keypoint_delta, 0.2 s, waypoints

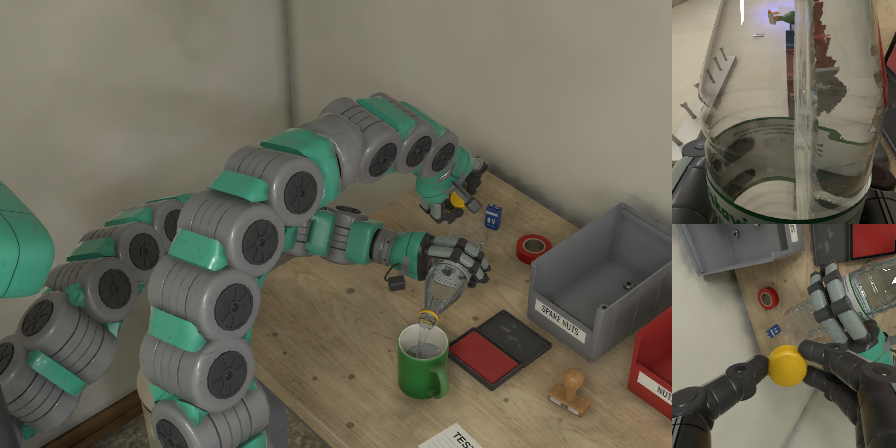R 171 1086 1313, 32 81 48, -72 54 -43, 22, tips 0 -19 144, 12 19 146, -12 21 146. L 208 1226 1292, 91 0 -40, 4 100 8, 0, tips 0 9 142, 12 -4 141, -12 -4 141. Camera 1362, -1 65 76, 100 2 0

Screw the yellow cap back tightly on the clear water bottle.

R500500500489508493511492506t500515494i500489496m500485495 L500499500500501500500501500t500481490i500509496m500509496
